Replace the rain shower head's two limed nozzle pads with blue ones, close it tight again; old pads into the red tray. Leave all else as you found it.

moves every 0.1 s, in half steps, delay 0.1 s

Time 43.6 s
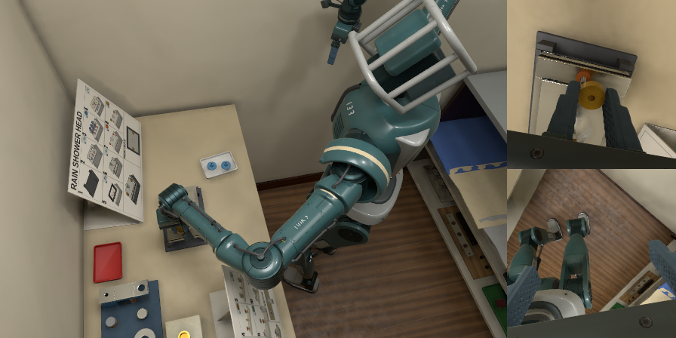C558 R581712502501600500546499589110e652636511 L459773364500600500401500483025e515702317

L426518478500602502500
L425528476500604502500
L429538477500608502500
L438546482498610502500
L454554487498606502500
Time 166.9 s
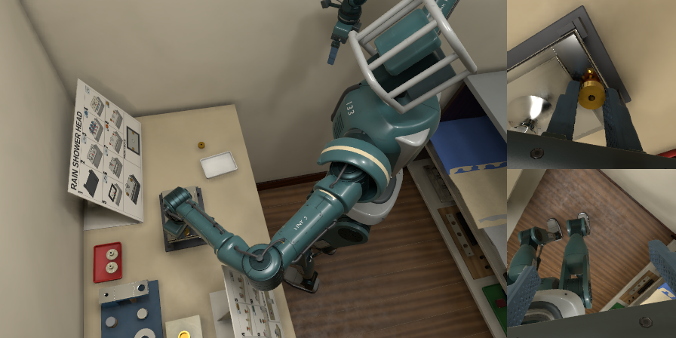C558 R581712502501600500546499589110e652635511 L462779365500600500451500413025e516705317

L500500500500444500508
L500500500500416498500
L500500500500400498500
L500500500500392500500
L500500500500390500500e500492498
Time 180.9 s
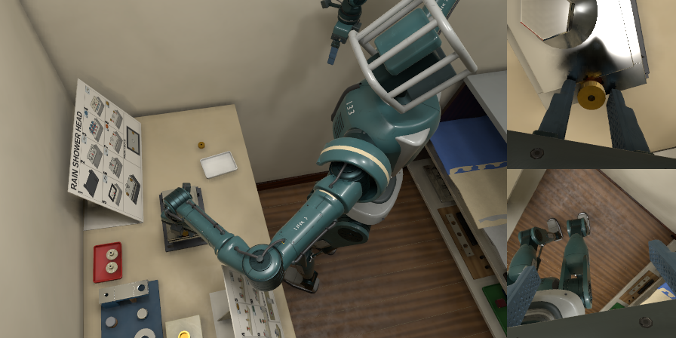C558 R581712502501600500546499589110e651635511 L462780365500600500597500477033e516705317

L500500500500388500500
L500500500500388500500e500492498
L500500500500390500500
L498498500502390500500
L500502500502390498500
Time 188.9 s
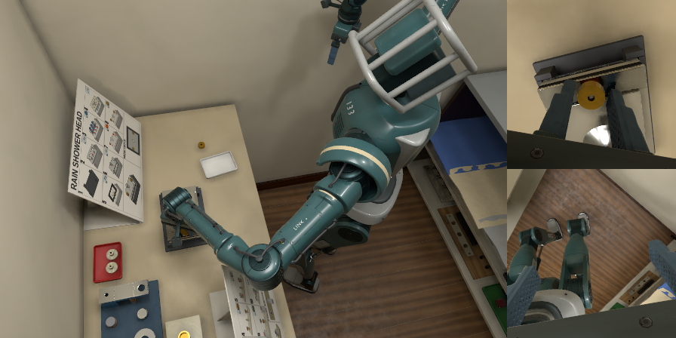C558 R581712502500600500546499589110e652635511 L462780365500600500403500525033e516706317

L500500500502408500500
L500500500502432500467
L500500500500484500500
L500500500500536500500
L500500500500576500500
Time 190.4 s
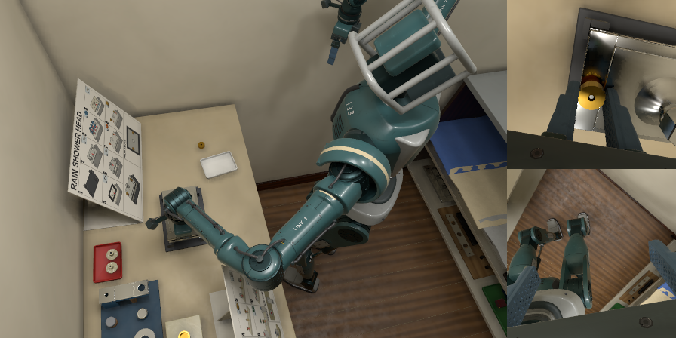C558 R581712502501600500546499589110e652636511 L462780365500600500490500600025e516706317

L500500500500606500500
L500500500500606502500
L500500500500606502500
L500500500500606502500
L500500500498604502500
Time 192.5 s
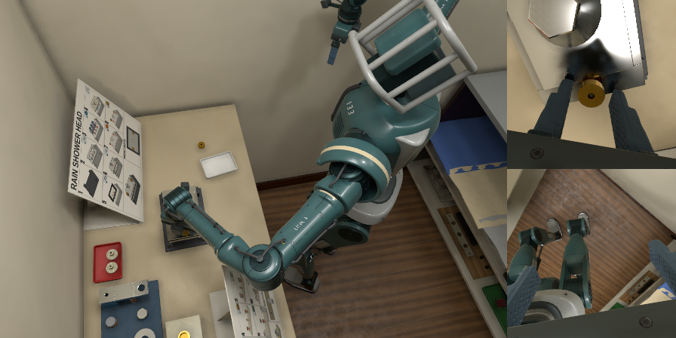C558 R581712502501600500546499589110e652635511 L462778366500600500596500472038e516705317

L503438533500464500500
L503450569500452500497e471494528
L506472604500446498500
L507490625500446498500
L508498631500446498500
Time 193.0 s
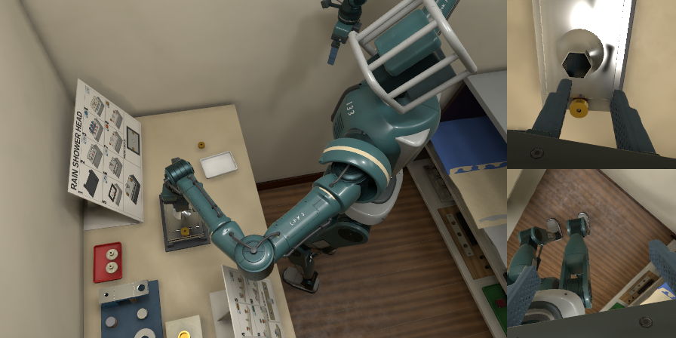C558 R581712502501600500546499589110e652636511 L463767379499600500600501505040e511704322

L507500633500446500500
L507500633500446500500e450512597
L507500633502446500500e458510601
L508498631502446500500e465510606
L508500631500446498500e474510611
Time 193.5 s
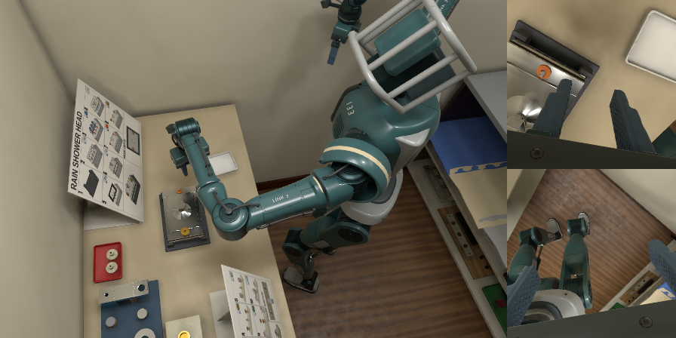C558 R581712502501600501546499589110e652636511 L465766417500600500583500555040e497708346

L507500633500446498500e481506621
L507502633500444500500
L508510627502444500500
L506534604502444500500
L504562576502442500500
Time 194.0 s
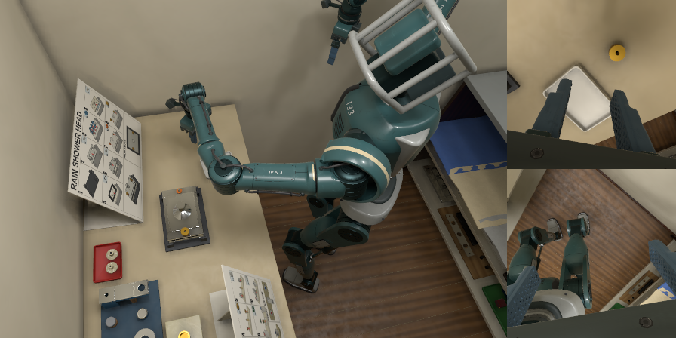C558 R581712502501600500546499589110e652636511 L467768451501600500547500588040e493710378

L502584541500448502500
L498590516500458502500
L498574502502470500500
L498548498502480500500
L498524498
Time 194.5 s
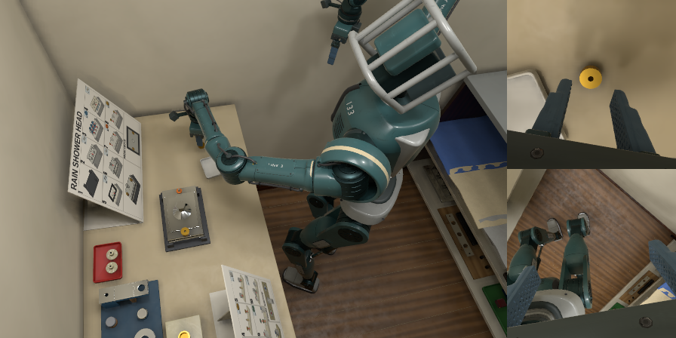C558 R581712502501600500546499589110e652636511 L467787459501600500510500599040e498720392

hold
hold
hold
L500514500500500500496e499496504
L500528500e503504507
L500534500
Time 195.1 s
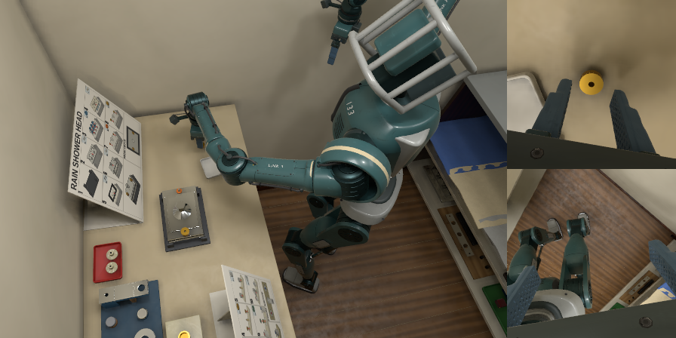C558 R581712502501600500546499589110e652636511 L467790459500600500508500600040e498721392

L500530500
L500518500
hold
hold
L500500500500500500482
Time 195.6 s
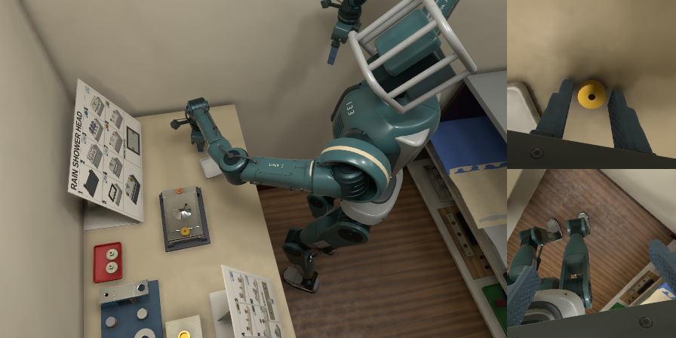C558 R581712502501600500546499589110e652636511 L467796459500600500508500600036e499723394

hold
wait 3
L500500500500500500492
hold
hold
L499484496500492500500
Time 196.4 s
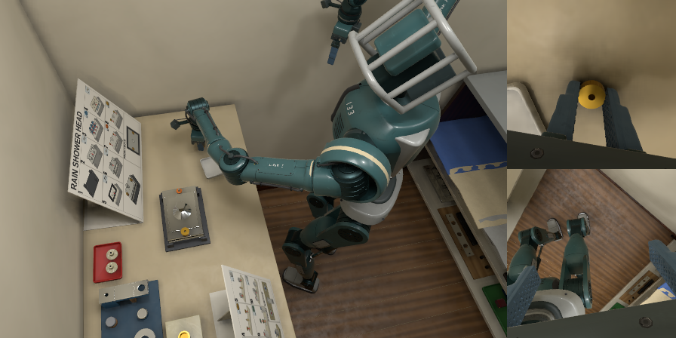C558 R581712502501600500546499589110e652636511 L467796459500600500508500600025e499723394

L496470485500482500500
L488460460500470500500
L483460430500458500500
L474458405500446500500
L473460388500440498500
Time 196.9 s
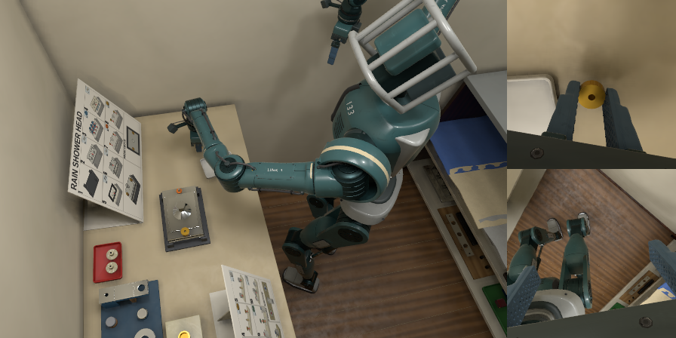C558 R581712502501600500546499589110e652636511 L465789451500600500487500599025e496721384

L470462382500438498500e494478394
L470464380500438498500e502476397
L468464380500438500500e509478402
L470468382500440500500e514478411
L474476395500446498500e518486426
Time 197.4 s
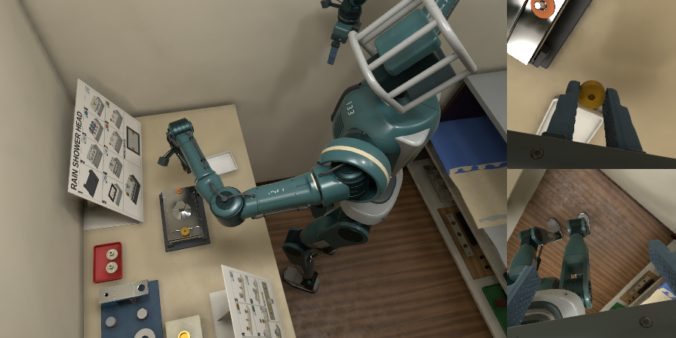C558 R581712502500600500546499589110e652636511 L457778420500600500436500577025e496716356

L477482411500452498500e517488442
L484494437498462500500
L488502460498472500500
L495506481500486500500
L499502494500496500500
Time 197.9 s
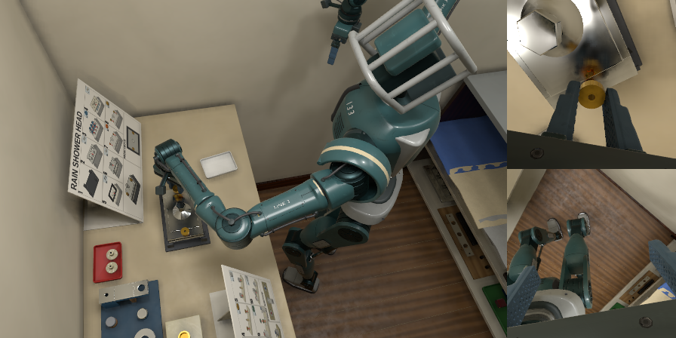C558 R581712502500600500546499589110e652635511 L452775401500600500412500548025e500713343

hold
hold
hold
L501502504
L503502507
L505502509
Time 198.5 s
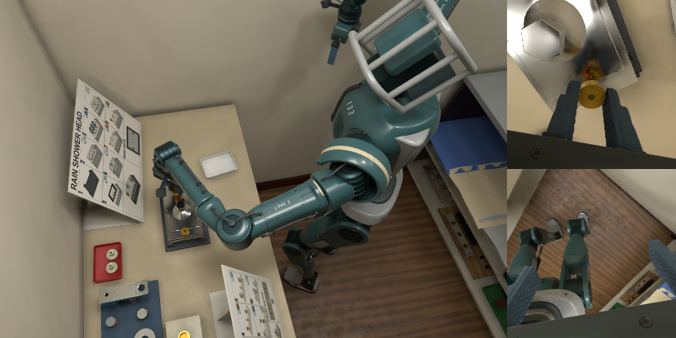C558 R581712502501600500546499589110e652635511 L452775399500600500411500545025e500713342

L504502511
L504502511
L503504509
L503504507
L501506506
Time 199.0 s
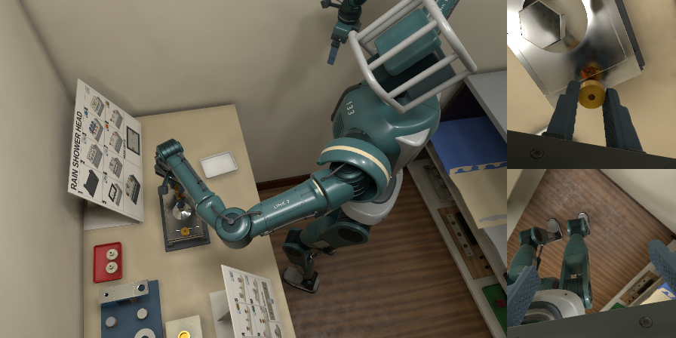C558 R581712502501600500546499589110e652635511 L453776402500600500411500545025e499714343

L501508504
L500510500
L500510500
L500510500
hold
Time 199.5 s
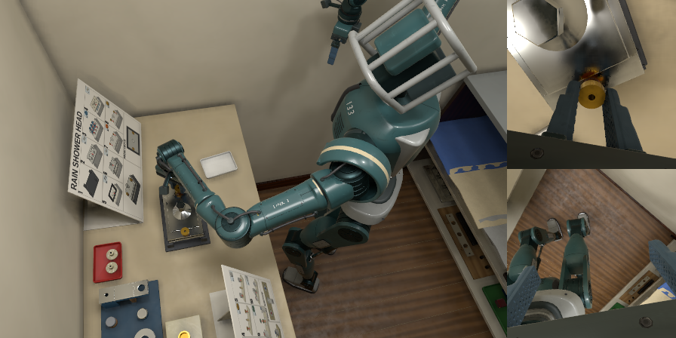C558 R581712502501600500546499589110e652635511 L453778402500600500411500545025e499715344

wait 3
L500502500
hold
hold
L500502500500526500500
L500502500500556500500
L500502500500584500500
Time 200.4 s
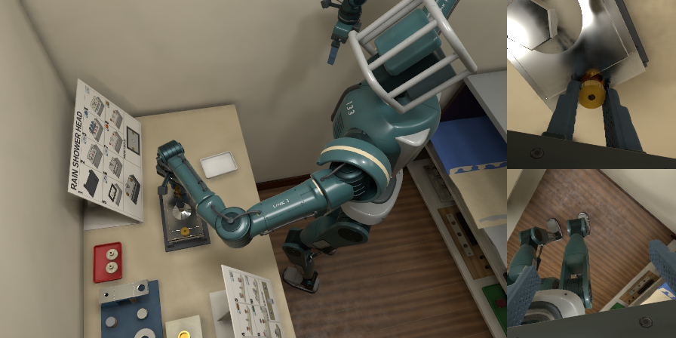C558 R581712502500600500546499589110e652635511 L453779402500600500414500550025e499715344

L500502500500600502500e498494500
L500502500500610502500
L500502500500612502500
L500502500500612502500
L500502500500612502500e498492500
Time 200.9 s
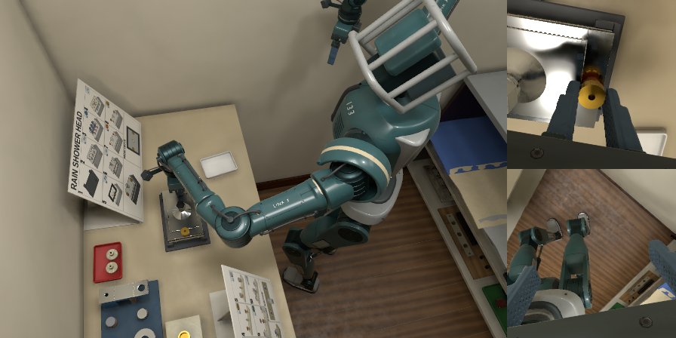C558 R581712502501600500546499589110e652636511 L453779402500600500485500599025e499714344

L500502500500612500500
L500502500500610500500
L500502500500610502500
L500502502500612502500e498492500
L500502502498612502500
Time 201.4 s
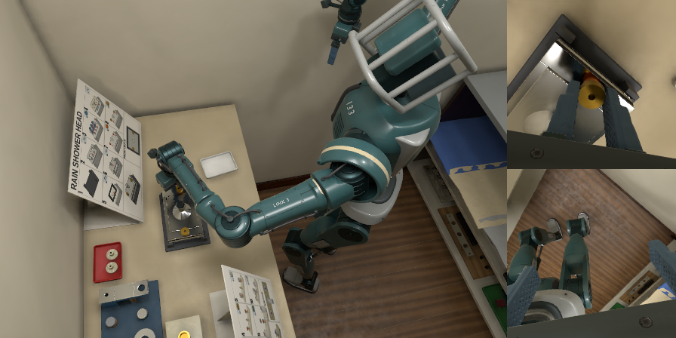C558 R581712502501600500546499589110e652635511 L453779402500600500581500558025e499713344

L500502502498612502500
L500502502500612502500
L500502502500612502500
L500502502500612502500e498494502
L500502502500612502500
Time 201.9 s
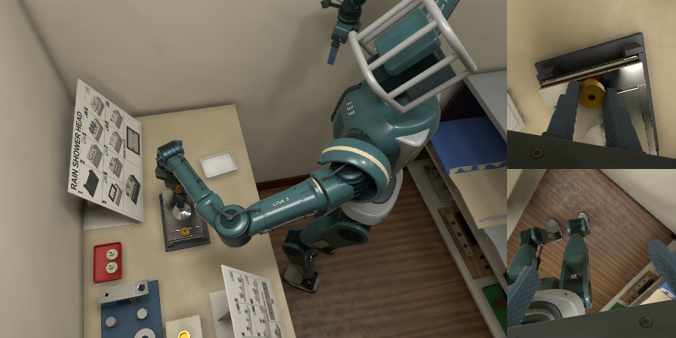C558 R581712502501600500546499589110e652636511 L453779402500600500596500471025e499712344

L500502502500610502500
L502502502500610502500
L502502502500612502500
L502502500500612500500e498494502
L502502500500612500500
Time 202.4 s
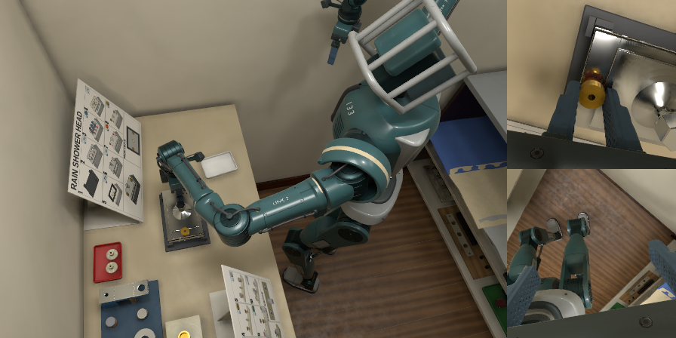C558 R581712502501600500546499589110e652636511 L453779402500600500517500401025e499711344

L502502500500608500500
L500502500500594500500
L500502500500574500500
L500502500500542500500
hold
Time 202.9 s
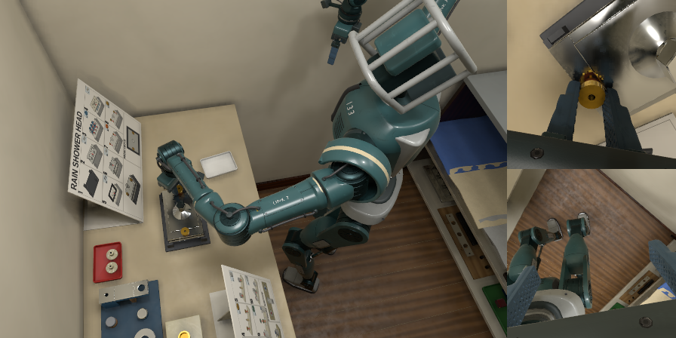C558 R581712502500600500546499589110e652636511 L453779402500600500440500420024e498710344

L500502500500502500500
hold
L500502500500494500514
L500502500500472500509e500494498
L500500500500446500500
L500498500500418500500
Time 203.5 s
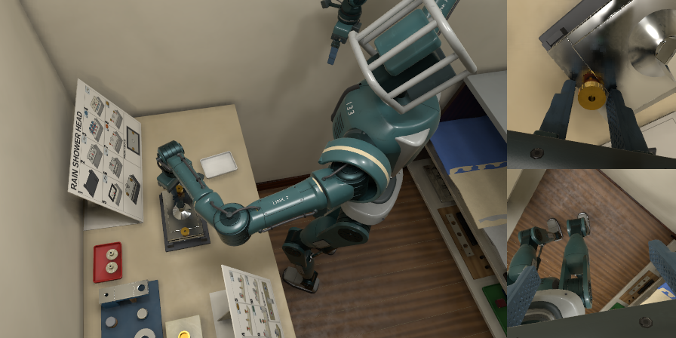C558 R581712502501600500546499589110e652636511 L453780402500600500444500417033e498710345

L500500500500398500500
L500500500500390500500
L500500500502390500500e500500498
L500500500502390498500
L500500498500390498500
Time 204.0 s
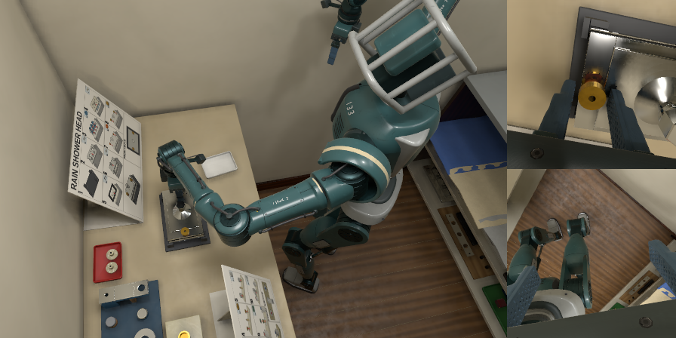C558 R581712502501600500546499589110e652636511 L453779403500600500527500404033e499711344

L500500500500390498500
L500500500500390500500e500500500
L500500500500388500500
L500500500500388498500
L500502500500390498500
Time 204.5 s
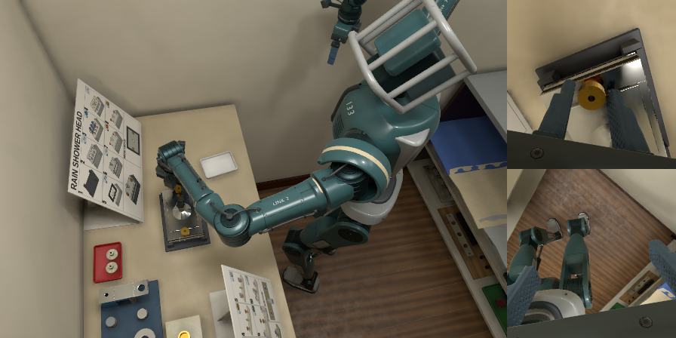C558 R581712502500600500546499589110e652636511 L453779402500600500596500471033e499711344

L498500500500390500500
L500500500500390500500e500500500
L502500500500390498500
L500500500502388498500
L500500500500388500500
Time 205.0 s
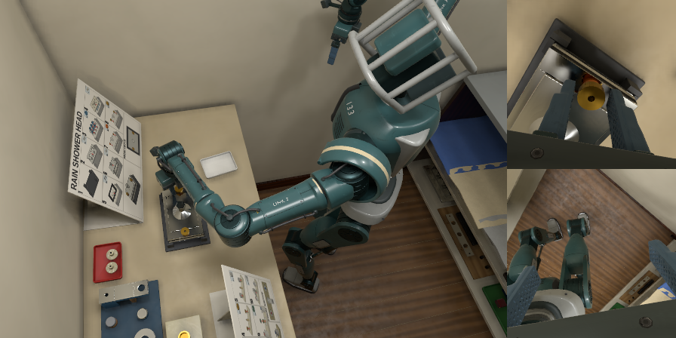C558 R581712502500600500546499589110e652636511 L453779402500600500576500565033e499713344

L500500500500390500500e500500500
L500500500500390500500
L500500500502390498500
L500500500502390498500
L500500498500390498500
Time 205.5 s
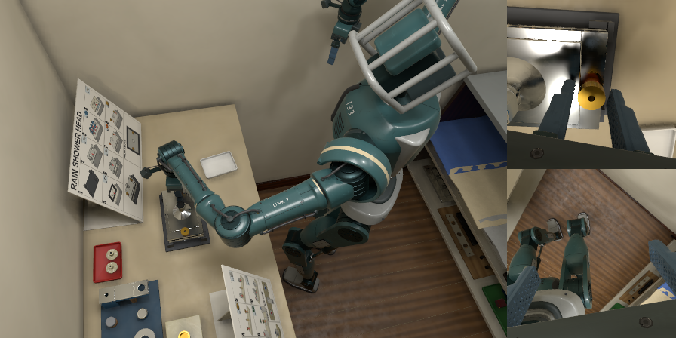C558 R581712502501600500546499589110e652635511 L453779402500600500486500599033e499714344

L500500500500388500500e500500500
L500502500500388500500
L500500500500390500500
L500500500500390498500
L500500500500392498500
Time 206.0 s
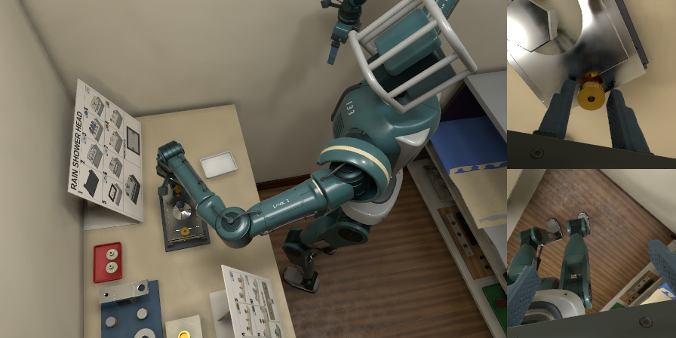C558 R581712502500600500546499589110e652635511 L453779402500600500409500541033e500715344

L500500500500408500500e500502500
L500500500500432500485
L500500500500486500500
L500500500500538500500
L500500500500580500500
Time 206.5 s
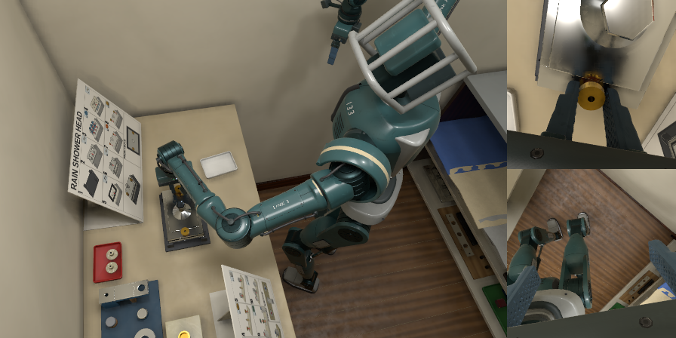C558 R581712502501600500546499589110e652636511 L453779402500600500403500474025e500716344

L500500500500602502500e498490498
L500500502500610502492
L500500500500610500500
L502500500500610500500
L502500500500610502500
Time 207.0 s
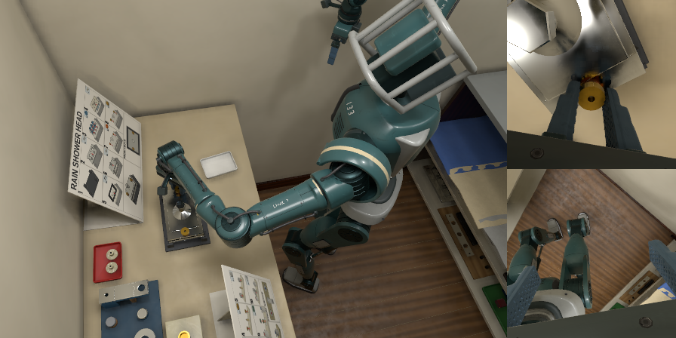C558 R581712502500600500546499589110e652636511 L453779402500600500419500559024e499715344

L502500500500612502500e498490498
L500500500500612500500
L500500500500610500500
L500500500500610502500
L500500500500610502500
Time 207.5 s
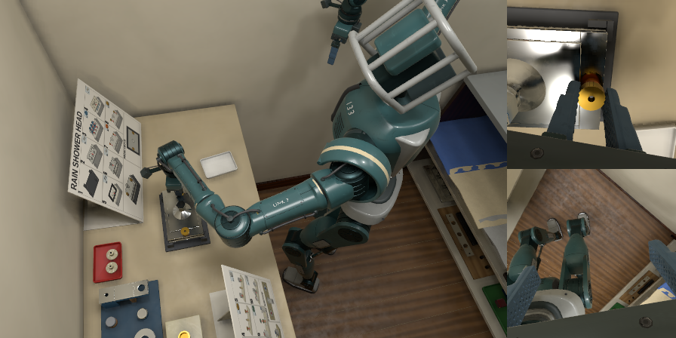C558 R581712502501600500546499589110e652636511 L453779402500600500497500600024e499714344

L500500500500610502500e498492500
L500500500500612502500
L498500498500612502500
L498500498500610502500
L498500498498610502500
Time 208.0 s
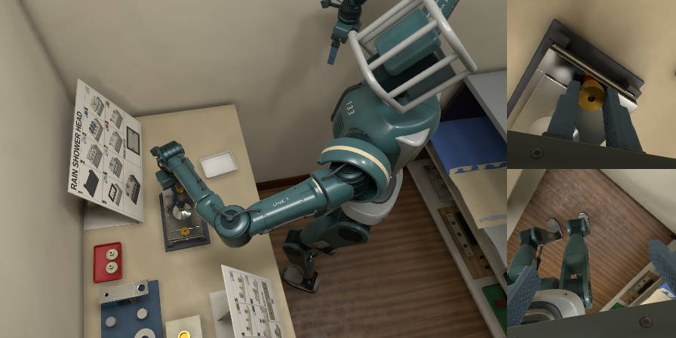C558 R581712502501600500546499589110e652636511 L453780403500600501588500548024e499713344

L498500500498610502500e498490502
L498500500500612502500
L498500500500610502500
L498500498500610502500
L498500500499612504500
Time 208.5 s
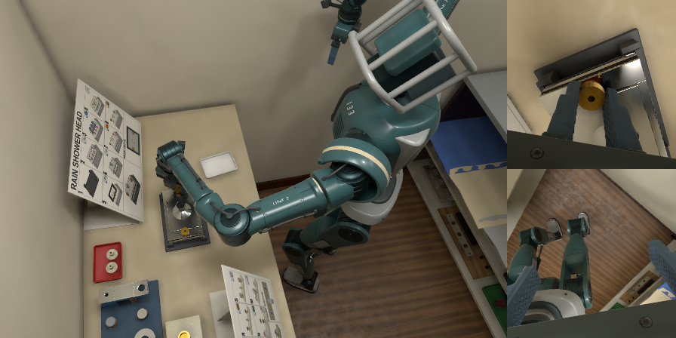C558 R581712502501600500546499589110e652636511 L453780403501600500592499461024e499712345

L498500500501612504500e498490498
L498500500502610502500
L498500500500610502500
L500500500500610502500
L500500500500608502500
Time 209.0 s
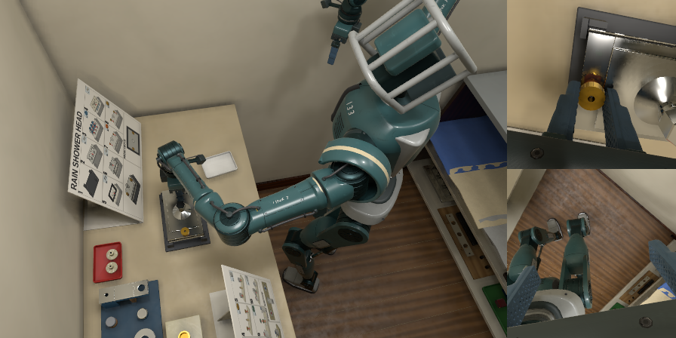C558 R581712502500600500546499589110e652636511 L453780402500600500507500400024e498710344

L500500500500594500500
L500500500500574500500
L500500500500542500500
hold
hold
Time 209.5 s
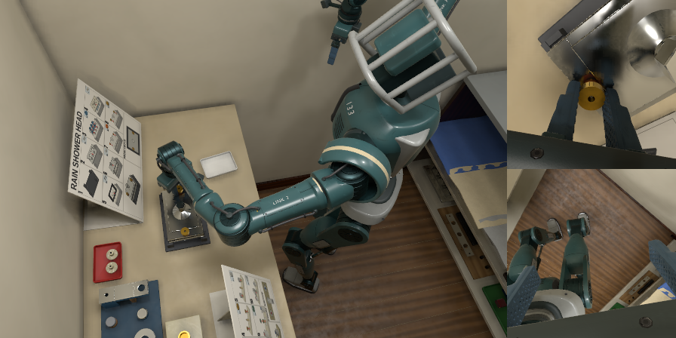C558 R581712502501600500546499589110e652636511 L453780402500600500438500421024e498711344

hold
L500500502500474500514e500496500
L500500502500444500509
L500500500500416500500
L500500500500398500500
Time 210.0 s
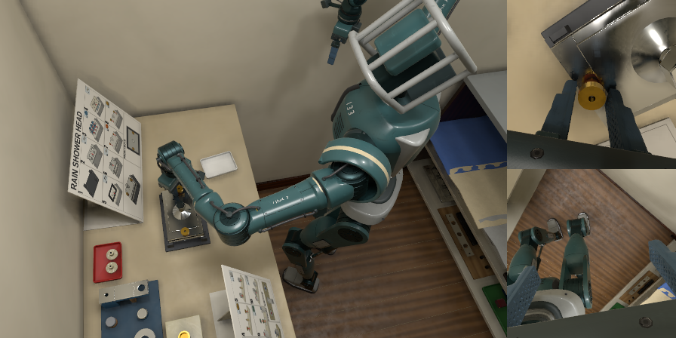C558 R581712502500600500546499589110e652635511 L453780402500600500454500411033e498710345

L500500500500392500500e500500500
L500500500500390498500
L500500500502390498500
L500500500500388500500
L500500498500388500500e500498498
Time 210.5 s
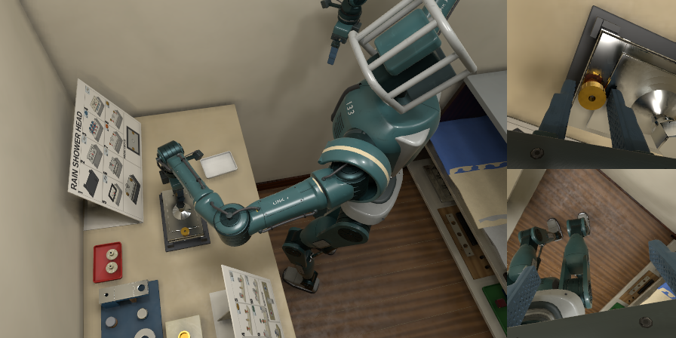C558 R581712502501600500546499589110e652635511 L453780403500600500546500411033e499711344

L500500500500390498500
L500500500500390498500
L502502500500390498500
L500500500500390500500
L500500500500390500500e500500500
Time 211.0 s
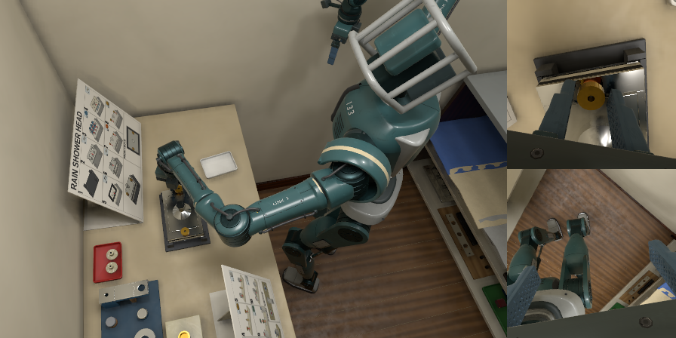C558 R581712502501600500546499589110e652636511 L453780402500600500600500491033e499712344

L500500500500388500500
L500498500500388500500
L500500500500390498500
L500500500502390498500e500502500
L500502500502390500500
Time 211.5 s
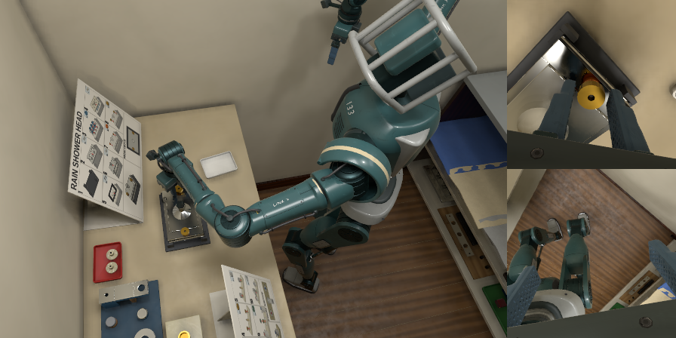C558 R581712502500600500546499589110e652635511 L453779402500600500561500579033e499713344

L500500500500390500500
L500500500500390498500
L500500500500388498500e500504502
L500500500500388500500
L500500500500390500500
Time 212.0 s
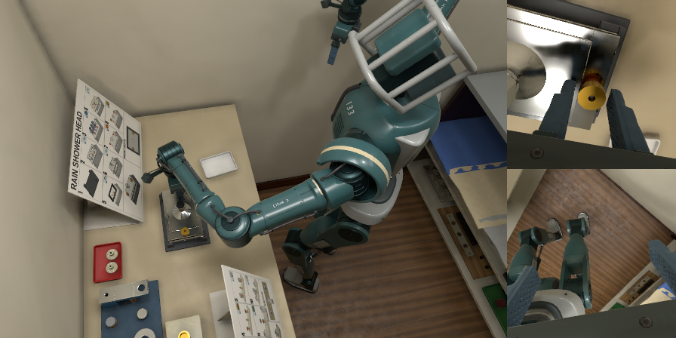C558 R581712502501600500546499589110e652636511 L453780402500600500476500597033e499714344

L500500500502390500500e500500498
L500500500502390498500
L500500500500390498500
L500502500500392498500
L500500500500406500500
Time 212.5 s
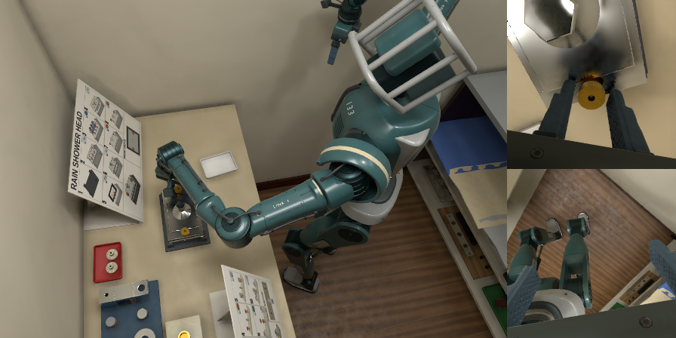C558 R581712502501600500546499589110e652636511 L453780402500600500402500522033e500715344

L500500500500432500485
L500500500500486500500
L500500500500538500500e498492500
L500500500500580502500
L500500500500602502500
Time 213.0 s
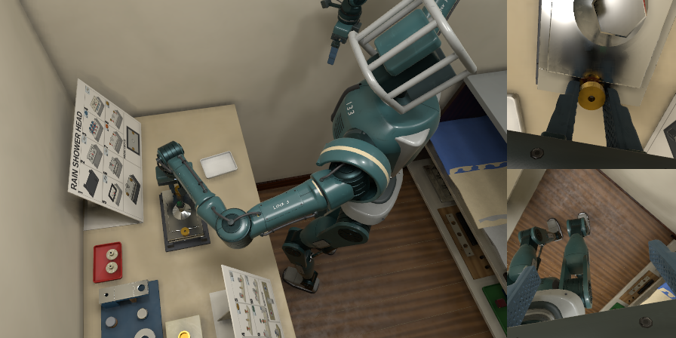C558 R581712502501600500546499589110e652636511 L453780402500600500401500487025e500716344

L500500500500610502492
L500500500500610502500
L500500500500610502500e498488498
L500500500500610502500
L500500500500610502500
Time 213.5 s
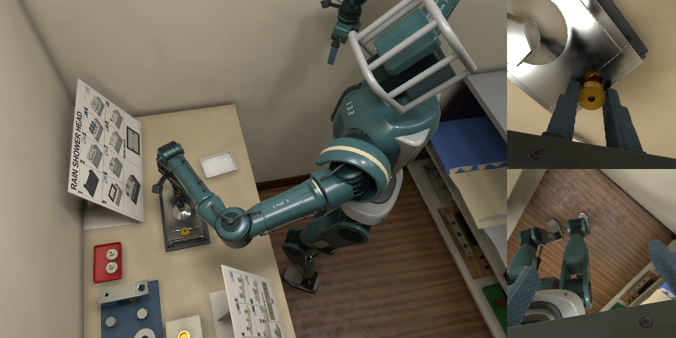C558 R581712502501600500546499589110e652636511 L453780402500600500433500574025e499715344

L500500500500612502500
L500500500500612502500
L500500500500610502500
L500500500500610502500e498492500
L500500500498612502500
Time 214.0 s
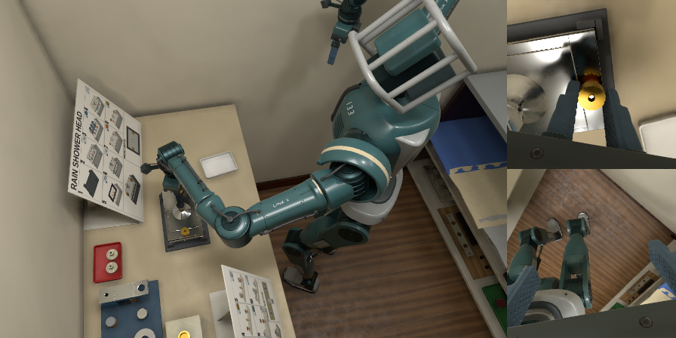C558 R581712502501600500546499589110e652636511 L453780402500600500526500597025e499714344

L500500500498612502500
L500500500498610502500
L500500500500610502500e498492500
L500500500500610502500
L500500500500612502500
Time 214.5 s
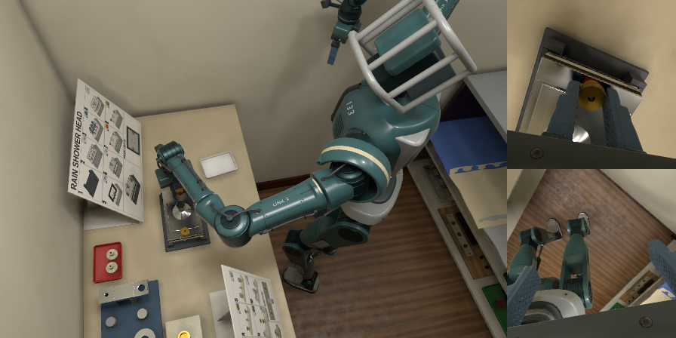C558 R581712502501600500546499589110e652636511 L453780402500600500595500530025e499712344

L500500500500612502500
L500500500500610502500
L500500500500610502500e498494502
L500500500499610504500
L500500500499612504500
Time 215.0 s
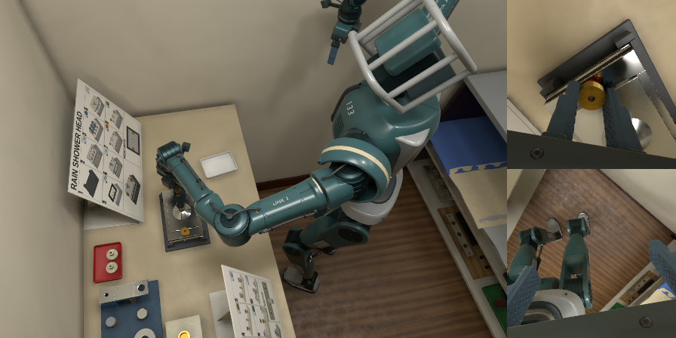C558 R581712502501600500546499589110e652636511 L453780402501600500577499436025e499712345

L500500500500612502500
L500500500500610500500e498494502
L500500500500610500500
L500500500500608500500
L500500500500594502500
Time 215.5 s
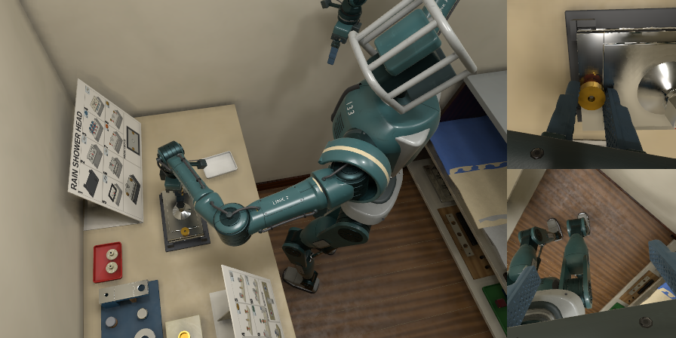C558 R581712502501600500546499589110e652636511 L453780402500600500487500401025e498711344

L500500500500572502500
L500500500500542500500
hold
hold
hold
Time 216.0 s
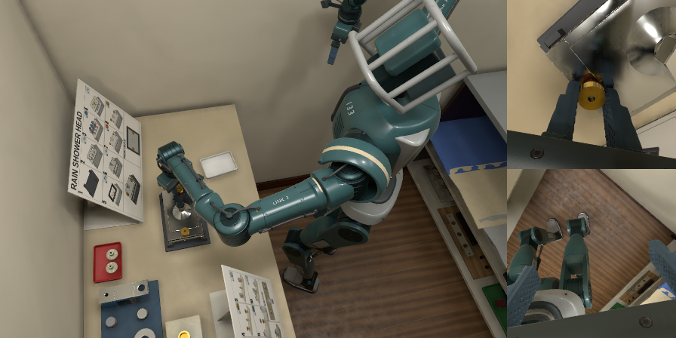C558 R581712502501600500546499589110e652636511 L453780402500600500438500422025e498711344

L500500500500472500514e498494502
L500500500500444500508
L500498500500416500500
L500500500500400498500
L500500500500392498500
